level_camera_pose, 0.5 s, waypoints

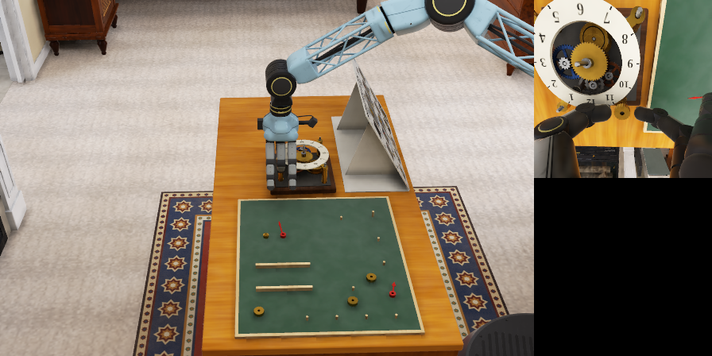R 29 1115 1528, 0 100 0, 0 0 -100, 34, tips 0 -30 158, 30 125 157, 0 27 160, -30 125 157. Camera 1205, -1 61 79, 100 1 0
R507779632500600500500500400034t500500500i500500500m500500500r500500500

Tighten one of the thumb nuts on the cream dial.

R507779632500600500559500419034i500501500
